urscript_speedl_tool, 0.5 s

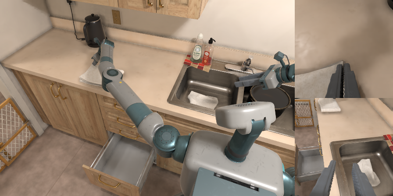R 414 627 717, -57 64 51, 67 0 74, 36. L -397 875 1225, -53 77 37, 54 -3 84, 4. Camera 1834, -1 71 70, 100 2 0

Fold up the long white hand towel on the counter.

speedl(in_tool([0.000, 0.000, 0.000, 0.00, 0.00, 0.00]), a=5) # right
rq_move(184) # right
speedl(in_tool([0.028, -0.001, -0.032, -0.03, 0.02, 0.00]), a=5) # left
rq_move(255) # left
